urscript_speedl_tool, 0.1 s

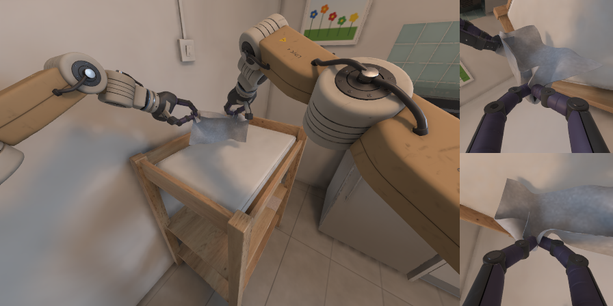R 18 195 584, -19 70 69, -96 0 -26, 0, tips 0 -6 146, 0 9 147. L -136 195 536, 53 51 68, -57 80 -16, 0, tips 0 1 143, 0 -11 148. Head -10 33. Camera 1305, 0 55 83, 100 0 0

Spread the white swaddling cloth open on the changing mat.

speedl(in_tool([-0.005, 0.005, -0.001, 0.00, 0.00, 0.00]), a=5) # right
rq_move(255) # right
set_thumb([0.000, 0.000, 0.000]) # right
set_index([0.000, 0.000, 0.000]) # right
speedl(in_tool([-0.013, -0.002, -0.007, 0.02, -0.05, -0.08]), a=5) # left
rq_move(255) # left
set_thumb([0.000, 0.000, 0.000]) # left
set_index([0.000, 0.000, 0.000]) # left
set_head([0.00, 0.00])
